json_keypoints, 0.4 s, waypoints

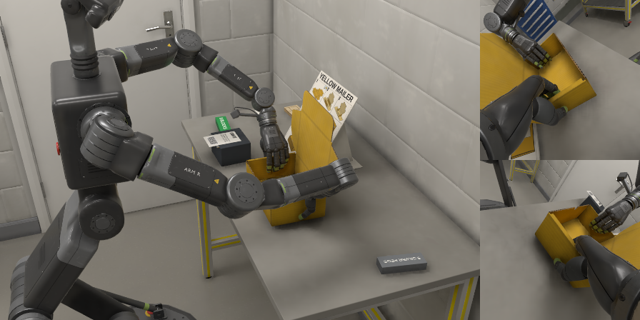R 533 -155 822, -2 2 -100, -39 92 3, 3, tips 23 53 117, 21 76 127, 2 65 126, -15 58 126, -31 94 108. L 521 107 842, 0 -4 -100, 1 100 -4, 5, tips 17 -37 123, 23 -57 124, 4 -58 124, -12 -59 121, -27 -59 109. Base. Camera -3 -1357 1802, 24 82 -51, 96 -29 -3
{"right": {"points": [535.8, -157.8, 941.5, 537.4, -165.5, 821.2, 528.3, -144.3, 821.9], "thumb": [23.2, 52.6, 117.0], "index": [20.7, 75.9, 127.2], "middle": [2.4, 65.4, 126.2], "ring": [-15.4, 57.7, 125.7], "little": [-30.5, 93.8, 107.7]}, "left": {"points": [521.3, 112.4, 961.7, 521.2, 120.1, 841.3, 520.9, 94.8, 842.3], "thumb": [16.8, -36.8, 122.7], "index": [22.8, -56.5, 124.5], "middle": [4.4, -57.7, 124.2], "ring": [-12.2, -58.6, 120.6], "little": [-27.5, -58.6, 109.0]}, "base": [0.0, 0.0, 0.000]}

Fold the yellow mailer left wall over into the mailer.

{"right": {"points": [535.4, -159.5, 942.1, 538.6, -168.9, 821.5, 526.3, -140.4, 822.9], "thumb": [21.9, 47.4, 118.3], "index": [20.7, 80.9, 126.7], "middle": [2.4, 70.4, 126.2], "ring": [-14.8, 63.1, 125.1], "little": [-30.6, 97.1, 106.0]}, "left": {"points": [520.7, 111.3, 961.5, 520.8, 123.1, 840.9, 520.5, 89.8, 842.2], "thumb": [16.9, -32.4, 122.3], "index": [23.6, -62.1, 123.8], "middle": [4.5, -63.1, 124.2], "ring": [-12.2, -64.1, 120.5], "little": [-27.3, -64.3, 108.9]}, "base": [-0.1, -0.1, 0.000]}
